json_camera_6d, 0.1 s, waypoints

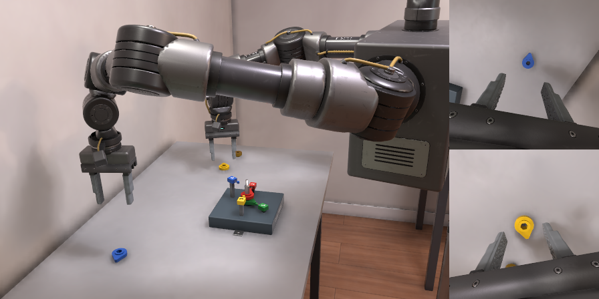R -4 21 1482, 5 93 37, -100 7 -3, 59. L -249 110 995, 5 93 37, -99 0 14, 59. Camera 626, -5 -93 -38
{"right": {"position": [-0.004, 0.021, 1.482], "rotation": [0.057, 0.370, -0.927, -0.997, 0.070, -0.033], "gripper": 0.059}, "left": {"position": [-0.249, 0.110, 0.995], "rotation": [-0.127, 0.374, -0.919, -0.990, 0.000, 0.138], "gripper": 0.059}}

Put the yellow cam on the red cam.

{"right": {"position": [-0.004, 0.026, 1.484], "rotation": [0.073, 0.372, -0.925, -0.996, 0.074, -0.049], "gripper": 0.052}, "left": {"position": [-0.249, 0.110, 0.996], "rotation": [-0.137, 0.379, -0.915, -0.989, -0.003, 0.147], "gripper": 0.059}}
